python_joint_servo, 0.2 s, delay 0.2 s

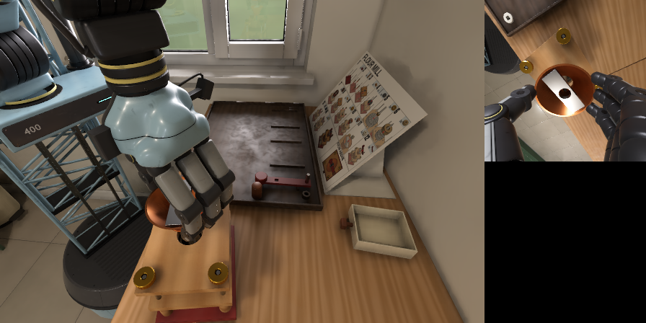R joints -19 26 -26 105 15 51 -13, 694 -17 1093, 2 0 -100, 100 -2 2, 97, tips 0 -61 175, 30 50 178, 0 59 178, -30 50 178. Torso joints 553. Camera 912 -141 1364, -46 60 -66, 81 59 -3
arm.servo_j([-0.331, 0.460, -0.456, 1.836, 0.256, 0.882, -0.228])
arm.gripper.move(0.097)
arm.move_thumb(0.000, -0.061, 0.175)
arm.move_index(0.030, 0.050, 0.178)
arm.move_middle(0.000, 0.059, 0.178)
arm.move_ring(-0.030, 0.050, 0.178)
torso.move(0.553)

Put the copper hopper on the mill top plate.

arm.servo_j([-0.327, 0.465, -0.453, 1.840, 0.260, 0.872, -0.231])
arm.gripper.move(0.082)
arm.move_thumb(0.000, -0.043, 0.175)
arm.move_index(0.030, 0.039, 0.177)
arm.move_middle(0.000, 0.048, 0.178)
arm.move_ring(-0.030, 0.041, 0.177)
